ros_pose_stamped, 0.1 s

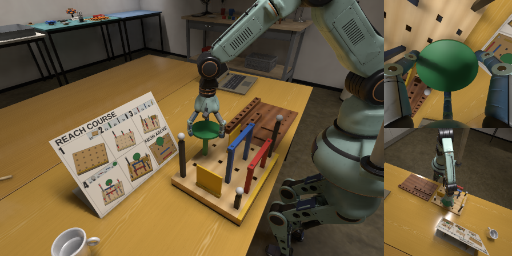R 427 289 897, 0 1 -100, 100 -3 0, 113, tips 0 -67 147, 56 31 147, -55 31 147. Base. Camera 90 865 1373, 47 -67 -58, -82 -57 -1
pose: {position: {x: 0.4265, y: 0.2894, z: 0.8967}, orientation: {x: -0.716, y: -0.698, z: -0.002, w: 0.004}}
gripper: {position: 0.1134}
thumb: {thumb_x: 0.0000, thumb_y: -0.0669, thumb_z: 0.1474}
index: {index_x: 0.0562, index_y: 0.0309, index_z: 0.1469}
middle: {middle_x: -0.0551, middle_y: 0.0306, middle_z: 0.1471}
base: {forward: 0.0000, left: 0.0000, turn_left: 0.000}

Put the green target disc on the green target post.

pose: {position: {x: 0.4274, y: 0.2882, z: 0.8947}, orientation: {x: -0.718, y: -0.696, z: -0.002, w: 0.004}}
gripper: {position: 0.0989}
thumb: {thumb_x: 0.0000, thumb_y: -0.0566, thumb_z: 0.1486}
index: {index_x: 0.0362, index_y: 0.0210, index_z: 0.1470}
middle: {middle_x: -0.0354, middle_y: 0.0217, middle_z: 0.1471}
base: {forward: -0.0002, left: 0.0000, turn_left: 0.000}
